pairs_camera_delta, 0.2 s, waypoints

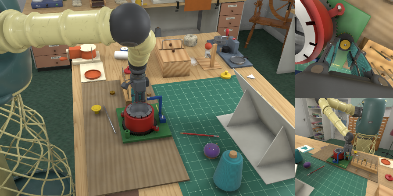R -44 24 1424, -1 81 58, -32 -55 77, 33. Base. Camera 919, 0 -81 -58

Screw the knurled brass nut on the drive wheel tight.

position x=-1 y=-1 z=+2 rotation rx=+0.1 ry=-9.8 rz=-7.0 | base forward=+1 left=+0 turn_left=+0.0
